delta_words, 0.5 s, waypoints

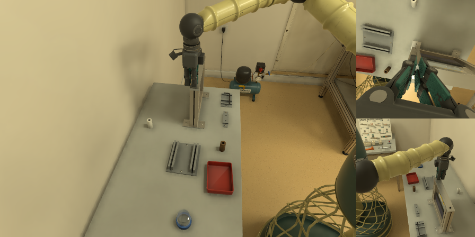R 38 539 761, 0 100 0, 26 0 97, 8. Base. Camera 799, -2 71 71, 100 3 0

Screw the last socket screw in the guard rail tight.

R right 2 away 5 cw 18 close 8 B500500500
